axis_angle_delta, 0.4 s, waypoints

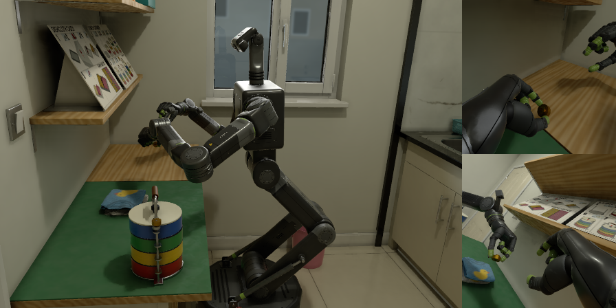R 413 -199 266, 46 68 -57, 32 48 82, 26, tips 15 18 124, 15 75 125, 7 43 74, -10 40 66, -22 39 59. L 441 -45 201, -23 -62 -75, -85 51 -17, 12, tips 15 -28 124, 15 -65 126, 7 -44 67, -10 -41 59, -22 -40 54. Base. Camera 305 1635 700, -11 -94 -31, -99 11 3

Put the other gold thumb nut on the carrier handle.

right position: -0.4 5.7 1.1; rotation: -0.01 0.03 1.00 6.8; gripper: 2.6; thumb: 0.0 0.0 0.0; index: 0.0 0.0 0.0; middle: 0.0 0.0 -0.1; ring: 0.0 0.0 0.0; little: 0.0 0.0 -0.1
left position: -0.7 4.2 1.6; rotation: -0.88 0.46 0.08 24.1; gripper: 0.0; thumb: 0.0 -0.6 -0.1; index: 0.1 0.6 -0.2; middle: 0.0 0.0 0.0; ring: 0.0 0.0 0.1; little: 0.0 0.0 0.0
base: 0.0 0.0 0.0
